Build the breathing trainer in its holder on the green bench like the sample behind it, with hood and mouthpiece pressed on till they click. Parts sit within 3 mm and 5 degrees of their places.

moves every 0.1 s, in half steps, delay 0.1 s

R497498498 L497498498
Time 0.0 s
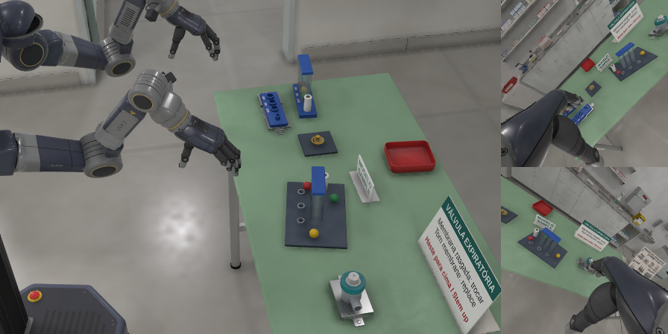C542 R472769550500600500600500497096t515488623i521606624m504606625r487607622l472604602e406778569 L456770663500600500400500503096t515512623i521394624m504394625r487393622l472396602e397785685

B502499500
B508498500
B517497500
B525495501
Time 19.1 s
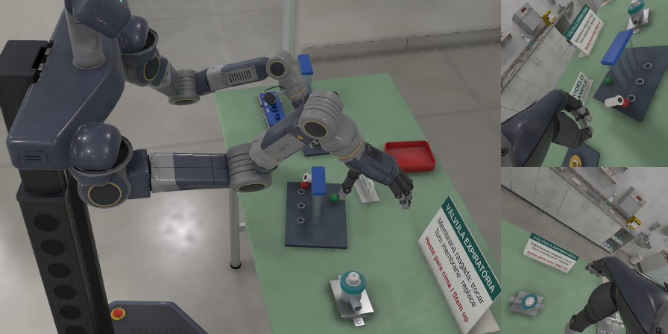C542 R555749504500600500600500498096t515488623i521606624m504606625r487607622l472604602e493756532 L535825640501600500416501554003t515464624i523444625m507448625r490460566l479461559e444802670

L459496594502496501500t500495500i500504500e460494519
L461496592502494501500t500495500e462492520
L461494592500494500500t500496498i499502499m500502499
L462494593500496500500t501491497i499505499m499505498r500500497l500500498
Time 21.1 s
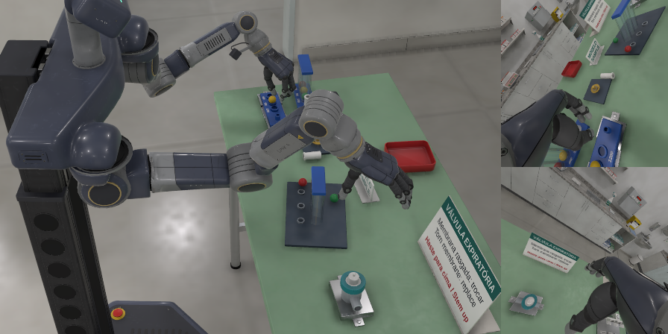C542 R555749504500600500600500498096t515488623i521606624m504606625r487607622l472604602e493756532 L515819690508600504416504554027t515474625i524434627m507431626r490460563l479460556e425799678

L512432469511526484500i499492499r500500502e509478518
L515444457511526484500l500500502
L522458447513526482500r500500501l500500502
L530472436513526482500
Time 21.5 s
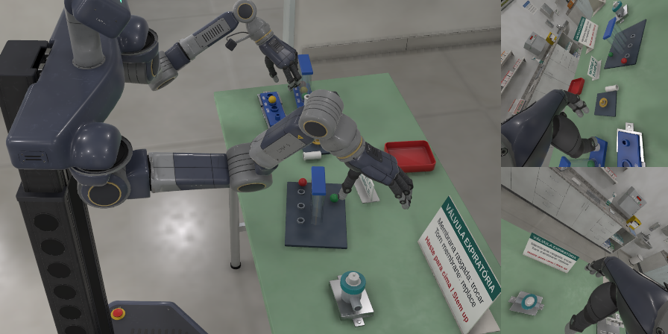C542 R555749504500600500600500498096t515488623i521606624m504606625r487607622l472604602e493756532 L519806683522597511429508570046t515484624i523423625m506423626r490460566l478460558e427795681

L532484425513526482500
L537498419513526482500
L539508420511526484500l501501501e522512486
L532520425511526484500e519514484
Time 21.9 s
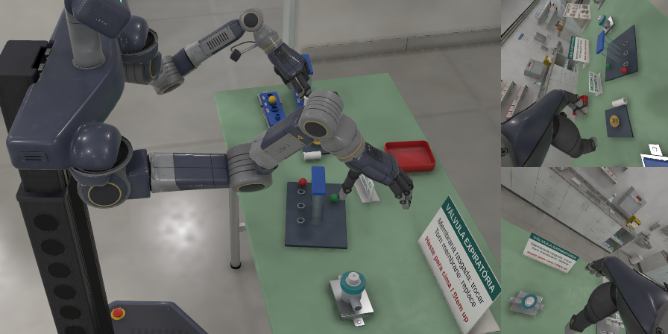C542 R555749504500600500600500498096t515488623i521606624m504606625r487607622l472604602e493756532 L528804667537592514445509583046t515484624i523423625m506423626r490460566l478460559e432797679

L527528433513526482500e512520479
L522536447513524482500
L517544458511524484500
L514554466509524484500
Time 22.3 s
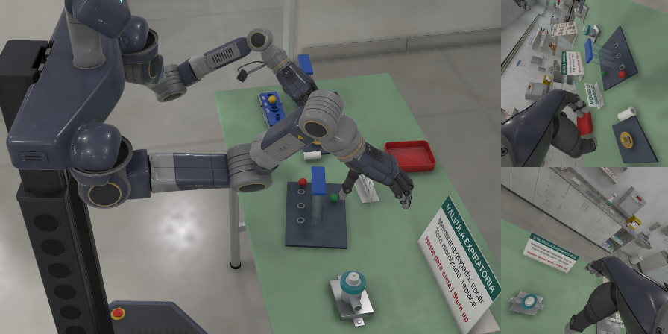C542 R555749504500600500600500498096t515488623i521606624m504606625r487607622l472604602e493756532 L535810654551585514463507593046t515484624i523423625m506423626r490460566l479461560e434801675

L509562472509522484500
L503568482510522485500
L497568493510520485500
L495556497508516488500
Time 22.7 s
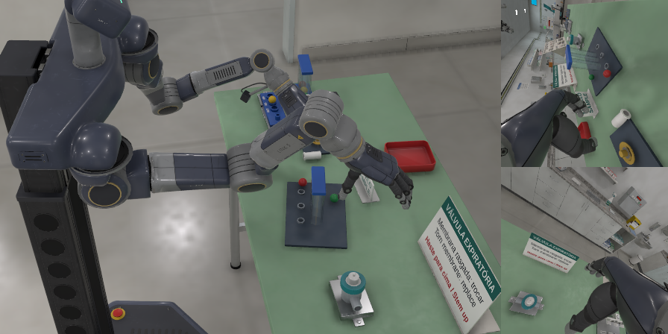C542 R555749504500600500600500498096t515488623i521606624m504606625r487607622l472604602e493756532 L537824649562578510480503598046t515484624i523423625m506423626r490460566l479461560e432808668

L495542497506512492500e490508490
L497522501
hold
L498498499
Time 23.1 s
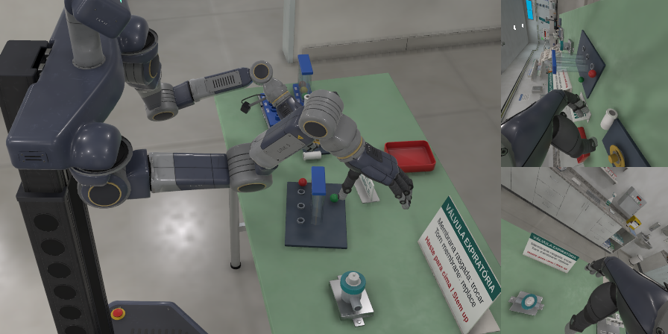C542 R555749504500600500600500498096t515488623i521606624m504606625r487607622l472604602e493756532 L537832649567574508487500599046t515484624i523423625m506423626r490460566l479461560e429810664

hold
L497500498
L498514496
L500528493502498501500
L500538493
L496540495
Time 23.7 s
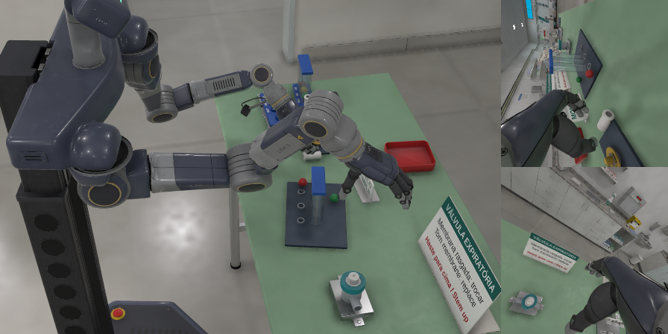C542 R555749504500600500600500498096t515488623i521606624m504606625r487607622l472604602e493756532 L537836648566574509487500599046t515484624i523423625m506423626r490460566l479461560e429811663

L497538498
L497530498
L498516496
hold
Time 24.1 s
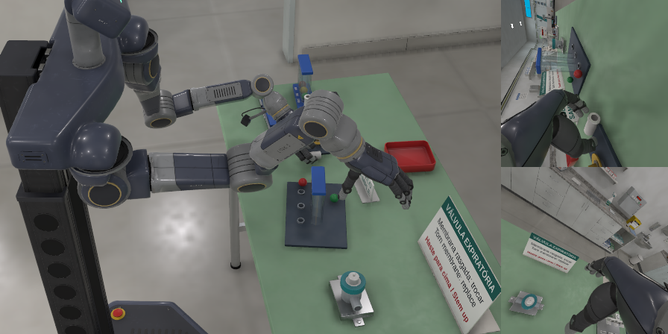C542 R555749504500600500600500498096t515488623i521606624m504606625r487607622l472604602e493756532 L537844648566575509486500599046t515484624i523423625m506423626r490460566l479461560e428814660

hold
Lt500496500i500504500m500505500
L498500499t500495500i500505500m500506500
Lt500495500i500505500m500506500
Lt500496500i500505500m500506500
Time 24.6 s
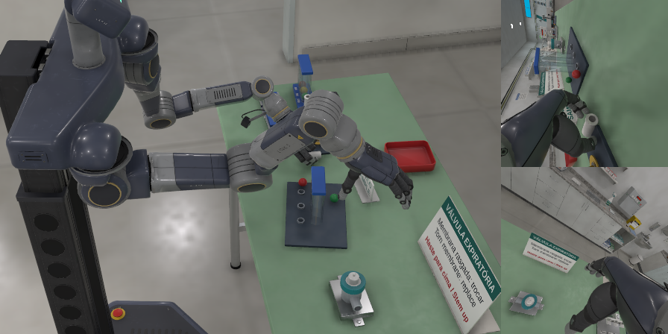C542 R555749504500600500600500498096t515488623i521606624m504606625r487607622l472604602e493756532 L537845648566574509486500599040t515482624i523426625m506427626r490460566l479461560e428814659

Lt501496500i500505500m500506500
Lt501496500i500505500m500506500
Lt501495500i500505500m500506500
Lt501495500i500505500m500506500
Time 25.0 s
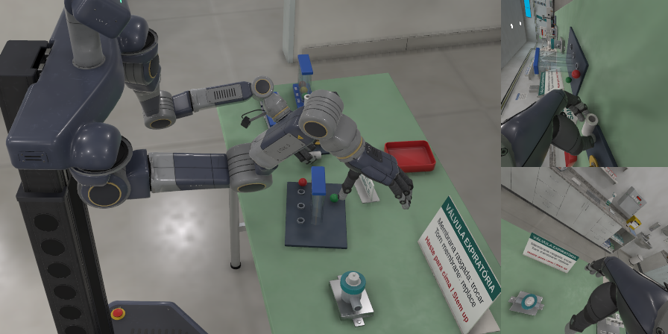C542 R555749504500600500600500498096t515488623i521606624m504606625r487607622l472604602e493756532 L537845648566574509486500599029t514478624i523432625m506434626r490460566l479461560e428814659

Lt501495500i500505500m500506500
Lt501495500i500505500m500506500
Lt501494500i500505500m500501499
L497500501t501494500i500506500
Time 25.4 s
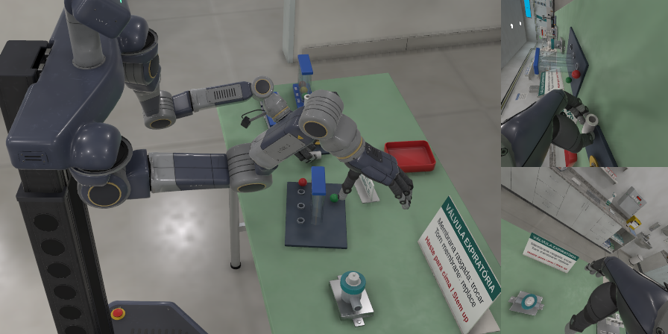C542 R555749504500600500600500498096t515488623i521606624m504606625r487607622l472604602e493756532 L537845647566574509486500599018t514473625i523438626m506441626r490460566l479461560e428814659

Lt501496499i500502499m500504498
Lt502491497i499504498m500508498r500500498l500499498
Lt502486496i499507497m499510497r500500497l500500497
Li499506498m499508497r500500497
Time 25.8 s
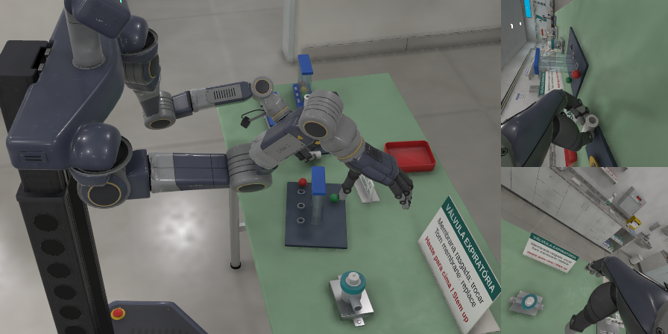C542 R555749504500600500600500498096t515488623i521606624m504606625r487607622l472604602e493756532 L537845647566574509486500599016t514471625i524440626m506441625r490460566l479461560e427814659

Lt502485496i499507498r500500497l501500497
Lt502490497i499505498m500506497r500500497
Lt503489497r500500497l501499498
Lt503487496i499506498m500507497r500500497l500500498
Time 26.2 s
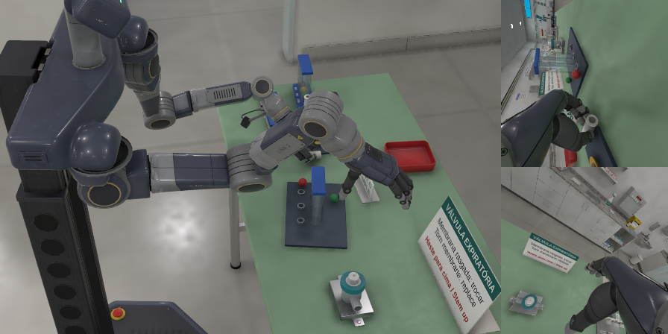C542 R555749504500600500600500498096t515488623i521606624m504606625r487607622l472604602e493756532 L537845647566574509486500599014t514471624i524440625m506442626r490460562l479461556e427814659

Lt503485496i499507498m500508497l500500498
L498498499r500499497l500500498
L498488499497496505500l500499498
L501478498492492509500t502486496
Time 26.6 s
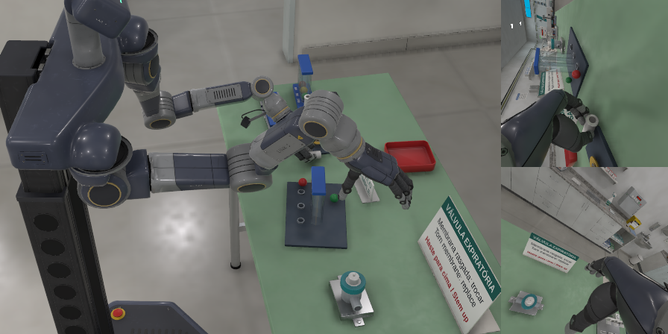C542 R555749504500600500600500498096t515488623i521606624m504606625r487607622l472604602e493756532 L537845647566574509486500599014t515471624i524440625m507442626r490460559l479460553e428814659

L501464498485488514500t501490497i498505498m499506497r499499499l500499499
L498454499482486519500l500499499
L500448500481484521500i499505498r500499499
L502448501480482522500r500498499e526472533
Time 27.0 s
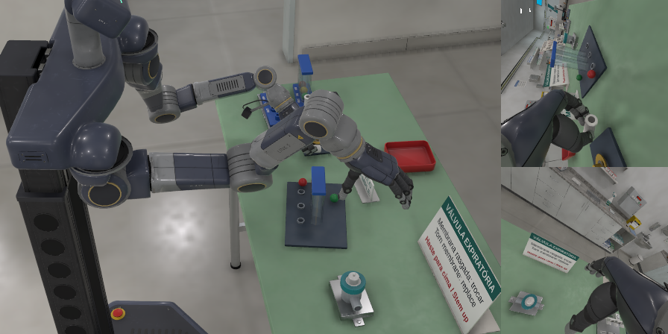C542 R555749504500600500600500498096t515488623i521606624m504606625r487607622l472604602e493756532 L537838648557582507478508597015t515471624i523440625m506443626r490459557l478459551e430811663

L502448501480482522500
L500448500480482522500
L497450501478482521500
L496454499478482521500
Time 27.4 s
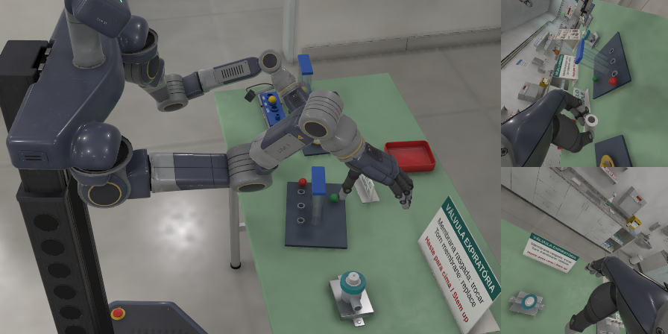C542 R555749504500600500600500498096t515488623i521606624m504606625r487607622l472604602e493756532 L537827648542591500463517591015t515471624i524440625m506443626r490457556l478459551e436806669

L491458499480482522500
L486462495480482522500
L477464494478482524500
L470468494478482524500
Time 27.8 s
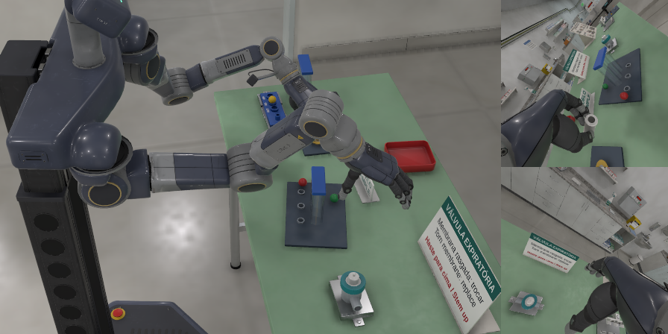C542 R555749504500600500600500498096t515488623i521606624m504606625r487607622l472604602e493756532 L535818647527596489447524581015t515471624i524440625m506443625r490457556l478459551e439802672

L466470493480482522500e489496509
L463476494478482521500e484500506
L463486494480482522500
L469494493480482522500
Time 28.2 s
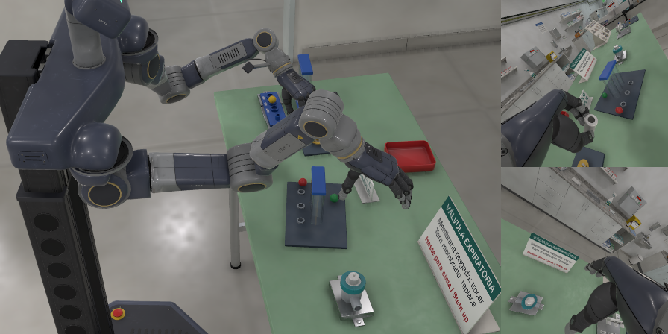C542 R555749504500600500600500498096t515488623i521606624m504606625r487607622l472604602e493756532 L528812646512596476432525569015t515471624i524440625m506443625r490457556l478459551e436802673

L475504495481484521500
L480512498481484521500
L483520500481484521500
L488526499481484521500m500504499
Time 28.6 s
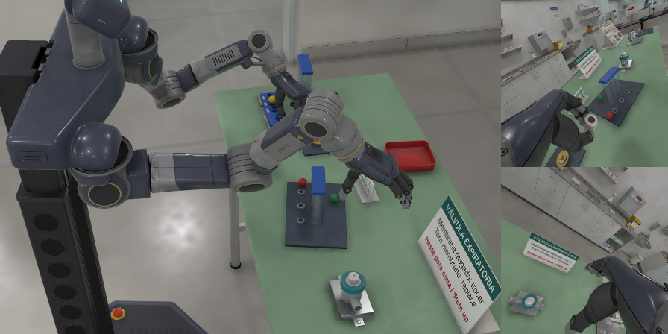C542 R555749504500600500600500498096t515488623i521606624m504606625r487607622l472604602e493756532 L521813644499592461419522554015t515471624i524440625m506443625r490457556l478459551e433804671

L494534501482486519500
L497538501485486519500
L500540500485484519500
L500542500482484519500
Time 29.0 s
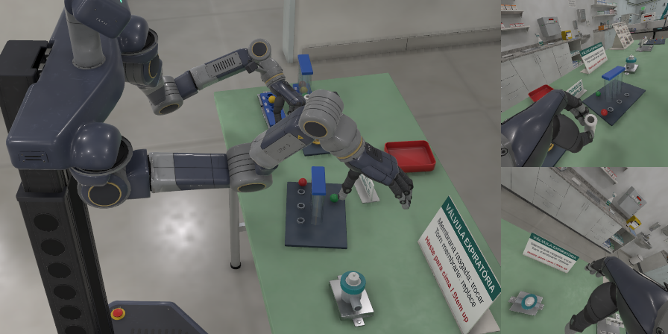C542 R555749504500600500600500498096t515488623i521606624m504606625r487607622l472604602e493756532 L520821644491585448410516541014t515471624i524440625m507442626r490457556l478459551e431807668

L499542502482486519500e498506492
L499542502485486519500e497504493
L499540502485484519500m499505498e498506492
L500538500484486516500
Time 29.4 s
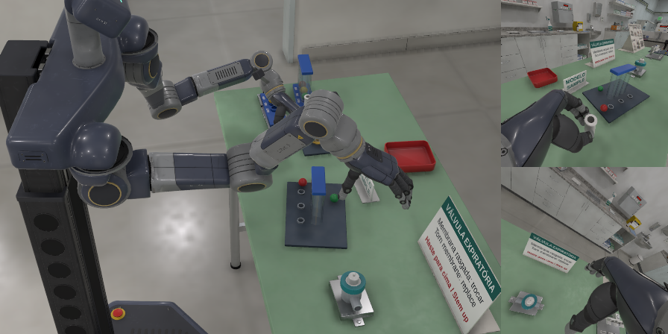C542 R555749504500600500600500498096t515488623i521606624m504606625r487607622l472604602e493756532 L520830644486575436405507529014t515471624i524440625m507442626r490457556l478459551e430809666

L500530500488488514500
L498520499492492509500
L497510501497496505500
hold
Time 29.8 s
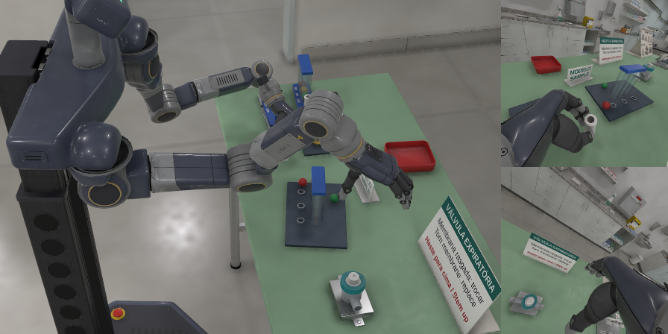C542 R555749504500600500600500498096t515488623i521606624m504606625r487607622l472604602e493756532 L520836644485568428402501521014t515471624i524440625m506443626r490457556l478459551e430811663

hold
hold
L498500496502500497500
L497502498506500495500
L497502498507500493500
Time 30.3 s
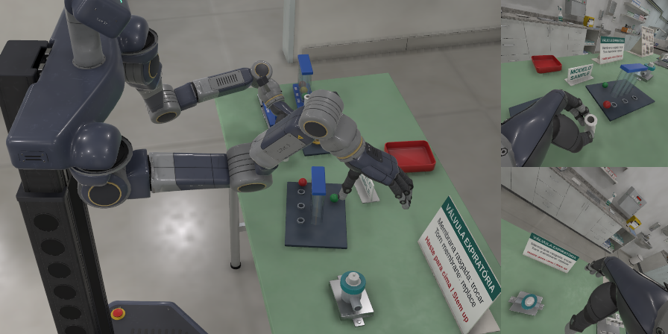C542 R555749504500600500600500498096t515488623i521606624m504606625r487607622l472604602e493756532 L520837644486569429402501521014t515471624i524440625m506443626r490457556l478459551e430811663

L497502498508500491500
L496504499510500492500
L496504499509500494500
L495504497507500493500
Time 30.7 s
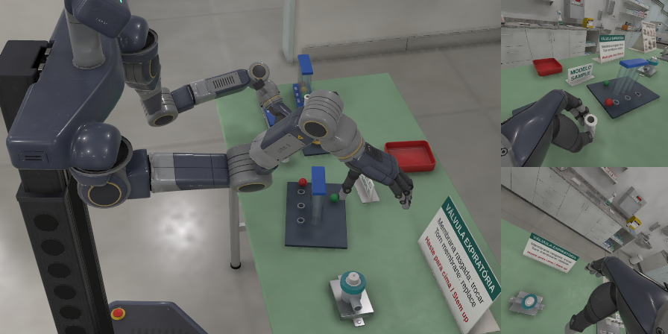C542 R555749504500600500600500498096t515488623i521606624m504606625r487607622l472604602e493756532 L520838645489574434402505521014t515471624i524440625m506443626r490457556l478459551e428812661

L495504497507500493500
L497510498505500496500
L497514498502500497500
L498510499
